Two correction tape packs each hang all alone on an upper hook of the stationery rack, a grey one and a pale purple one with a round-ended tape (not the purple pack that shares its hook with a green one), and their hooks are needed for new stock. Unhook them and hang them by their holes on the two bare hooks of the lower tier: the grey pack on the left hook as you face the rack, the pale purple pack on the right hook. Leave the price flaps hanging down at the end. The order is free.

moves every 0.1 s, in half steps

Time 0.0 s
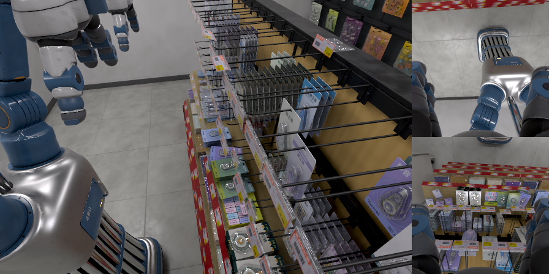C543 R460531314501600498483502599115t500428616i515570617m485570617e400518288 L448545397502600501516501401115t500572616i515429617m485429617e375517407

hold
hold
Le497496490
hold
Le497496483
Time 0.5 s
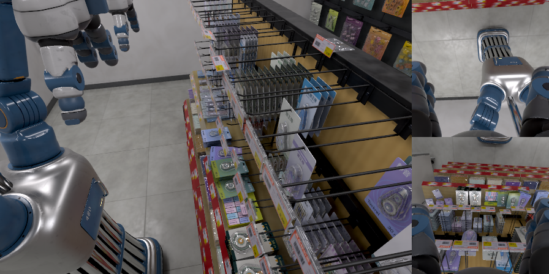C543 R460531314501600498483503599115t500428616i515570617m485570617e400518288 L448545397502600501516501401115t500572616i515429617m485429617e375516405

hold
L498498499e497494480
Le496494478
hold
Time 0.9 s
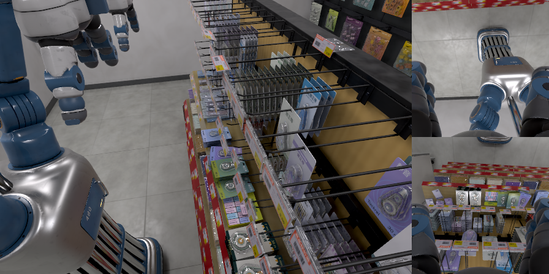C543 R460531314501600498483503599115t500428616i515570617m485570617e400518288 L448545397502600501516501401115t500572616i515429617m485429617e374515401

Le498496482
Le499494474
Le499496474
L498512499500514500500
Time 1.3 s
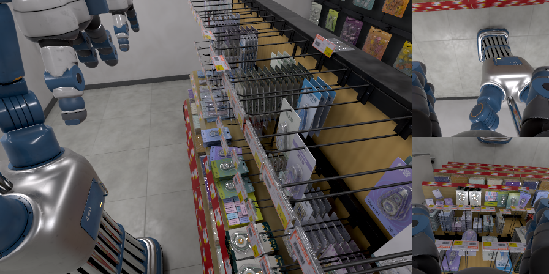C543 R460531314501600498483503599115t500428616i515570617m485570617e400519288 L448545397502600501516501401115t500572616i515429617m485429617e374514397

L500542500500542500500
L503562502500562500500
L507566505500566500500
L509564501501566496500
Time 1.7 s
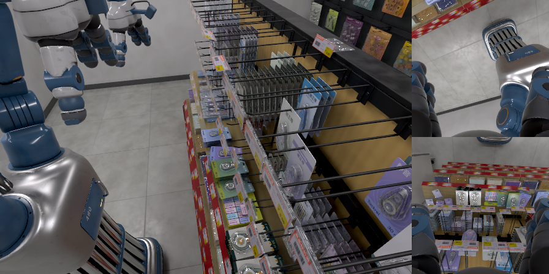C543 R460531314501600498483503599115t500428616i515570617m485570617e400519288 L448557397502600500476501403115t500572616i515429617m485429617e372514399

L510564500503564490500
L512564501507564483500
R497498500 L512566504508564479500
L514566505510564475500
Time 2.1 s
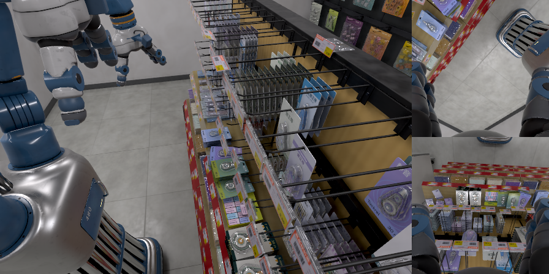C543 R460531314501600498483502599115t500428616i515570617m485570617e400519288 L450570398511599501438508422115t500572616i515429617m485429617e368514403

L518564503515564476500
L522562501517562476500
L524564500519562477500
L525564503524562477500
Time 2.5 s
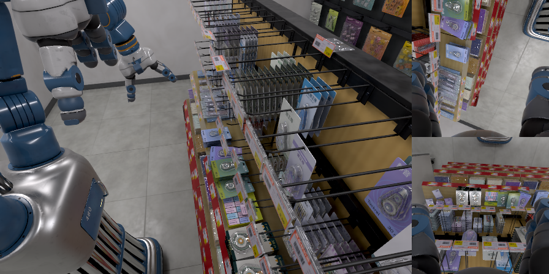C543 R460531314501600498483502599115t500428616i515570617m485570617e400519288 L453585399529596502412528460115t500572616i515429617m485429617e365515406

L526564504526560477500
L529564504530558479500e520498485
L532564503532556479500e529498477
L533562502535554478500
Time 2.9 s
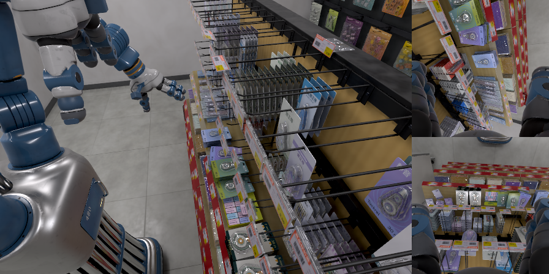C543 R460531314501600498483503599115t500428616i515570617m485570617e400518288 L461601401548588505413547516115t500572616i515429617m485429617e370515404

L529560504536552481500
L529560504534548483500
L528560503534544483500e574512356
L527554500536542484500
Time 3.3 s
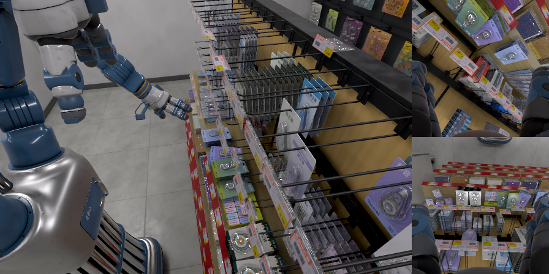C543 R460531315501600497483503599115t500428616i515570617m485570617e400518288 L467615402561579506433547557115t500572616i515429617m485429617e383516386

L535548503543542481500e592564327
L538554505548544481500e599594352
L537560510551544480500e597620368
L540562506552542478500e590640385
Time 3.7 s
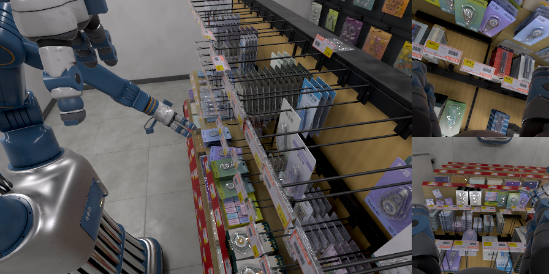C543 R460531314501600498483503599115t500428616i515570617m485570617e400518288 L474625403571569509459532585115t500572616i515429617m485429617e403535354

L546568501552536476500
L556578498547528472500
L571600497534514460500
L581620497517504448500
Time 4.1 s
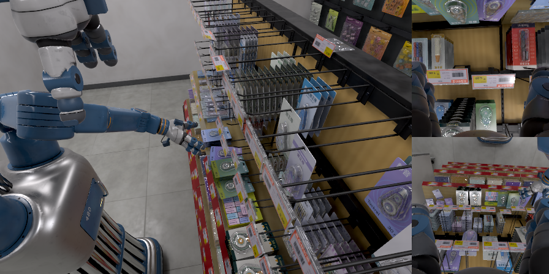C543 R460531314501600498483503599115t500428616i515570617m485570617e400518288 L488644403588546512486501599115t500572616i515429617m485429617e419572337

L560600499506500457500e534658507
L523548499e515566513
L503510500499498494500
hold
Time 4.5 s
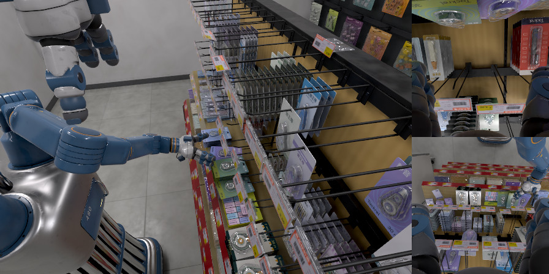C543 R460531314501600498483503599115t500428616i515570617m485570617e400518288 L496656403595529513486501599115t500572616i515429617m485429617e423592339

hold
Le504494508
Le510478517
Le515468528
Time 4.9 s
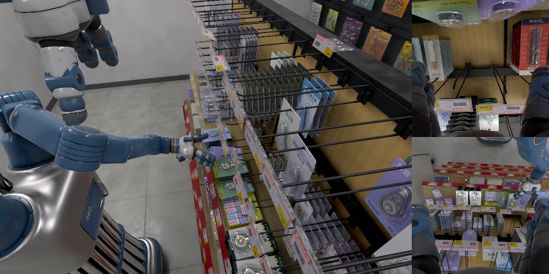C543 R460531314501600498483503599115t500428616i515570617m485570617e400518288 L496657403595529513486501599115t500572616i515429617m485429617e424590340

L496486485500496497500t500496500i500505500m500505500e501462508
L491466451502488494500t500489500i500511500m500511500e469458461
L490448424503482492500t500488500i500512500m500512500
L491442417503478490500t500489499i500510499m500510499
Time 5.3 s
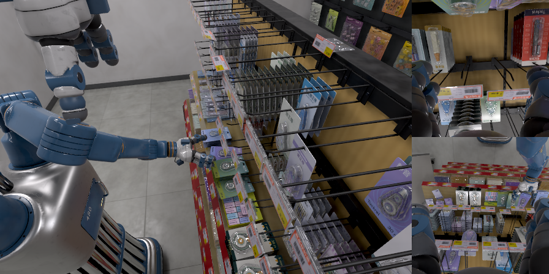C543 R460531314501600497483503599115t500428616i515570617m485570617e400519288 L495652396595526519480501598107t500566617i515436618m485436618e419581334

L492442418503478490500t500496501i500503501m500502501
L493442421503478490500t500500499i500500499m500500499
L495442418501482491500t500498500i500501500m500501500
L502446415502492494500t500490500i500508500m500509500
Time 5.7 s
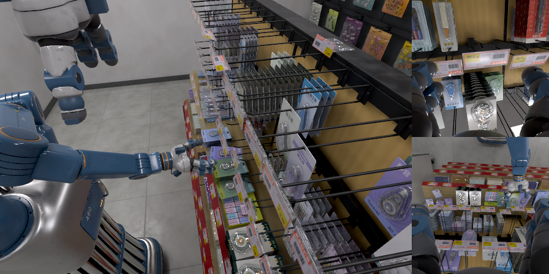C543 R460531314501600498483503599115t500428616i515570617m485570617e400519288 L493639378592518535465501594096t500560616i515442618m485441618e402576319

L508448413501502496500t500498500i500502500m500502500e451472475
L513450416501506496500t500495500i500504500m500504500e471456496
L517450418501506498500t500503500i500498500m500498500e485444511
L519448418501508498500e494438523
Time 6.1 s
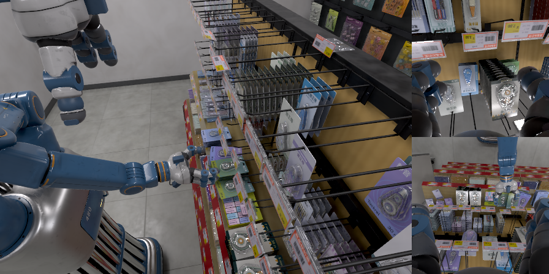C543 R460531314501600498483502599115t500428616i515570617m485570617e400519288 L495628359593515534466501594086t500555616i515446618m485446618e394567317

L519444418500508497500e492450519
L517446418501508498500e493458517
L515446417501508498500e489466512
L514446419501506496500e485478504
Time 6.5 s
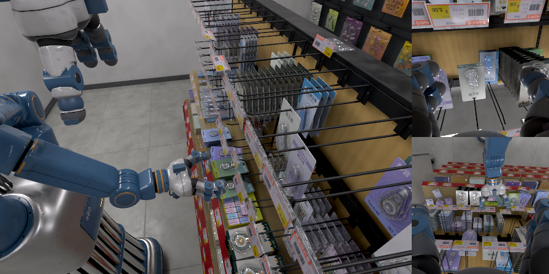C543 R460531314501600498483502599115t500428616i515570617m485570617e400518288 L500615339595514528471501596090t500557616i515444618m485444618e392557320

L512448418502506497500e482488497
L515446417501508498500e485492497
L519448422500508497500
L526448433501508496500
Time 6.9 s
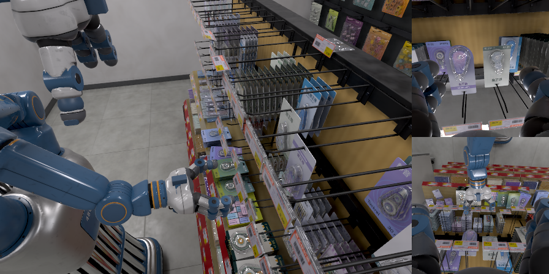C543 R460531314501600498483503599115t500428616i515570617m485570617e400519288 L503605324596512524476501597090t500557616i515444618m485444618e389555320

L534444448502508494500
L544440470501508491500
L539450484500506493500
L521474495
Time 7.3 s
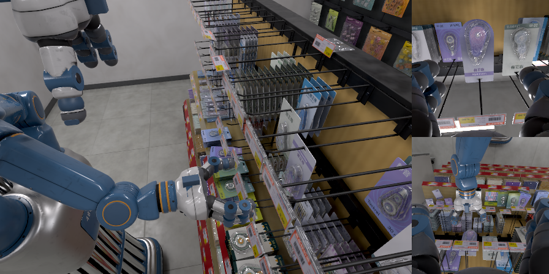C543 R460531314501600498483503599115t500428616i515570617m485570617e400519288 L512592314598507519481501598090t500557616i515444618m485444618e393555322

L504492498501502498500
hold
hold
L530496507500500493500
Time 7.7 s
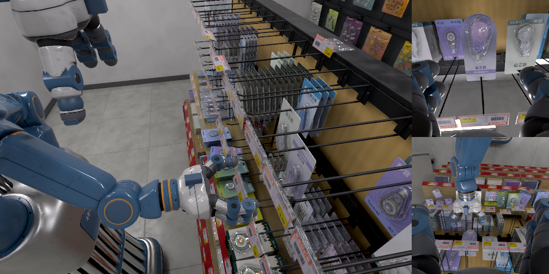C543 R460531314501600498483503599115t500428616i515570617m485570617e400519288 L512591313598506518482501598090t500557616i515444618m485444618e393555323

L562494513501500488500
L579496517502500487500
L578494514501500488500
L569492513501500491500
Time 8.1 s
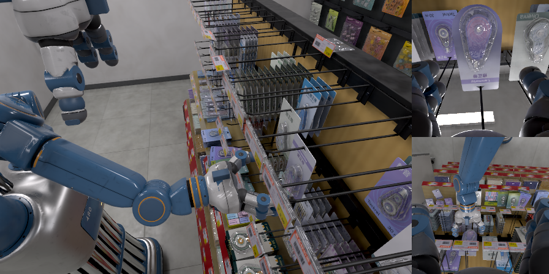C543 R460531314501600498483503599115t500428616i515570617m485570617e400519288 L528590316598497519481502598090t500557616i515444618m485444618e406565327

L561492511
L555494510
L552496510
L545498510
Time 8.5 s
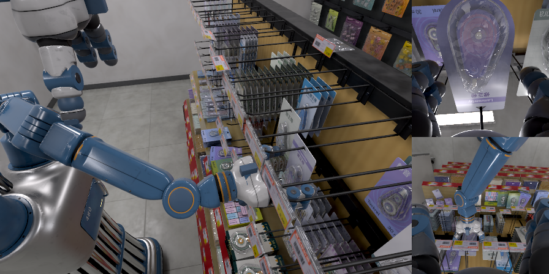C543 R460531314501600498483503599115t500428616i515570617m485570617e400519288 L540589319598495519481502598090t500557616i515444618m485444618e418575335

L533498509
L517498504
hold
hold
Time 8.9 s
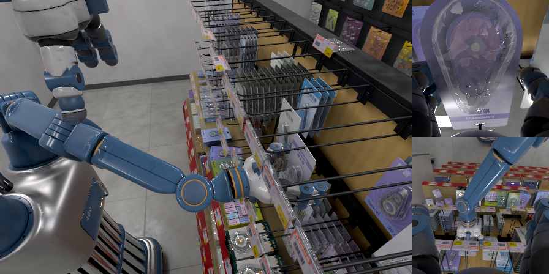C543 R460531314501600498483503599115t500428616i515570617m485570617e400519288 L545589320598495519481502598090t500557616i515444618m485444618e422581339

hold
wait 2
Lt500497499i500504499m500504499
hold
Lt500496500i500504500
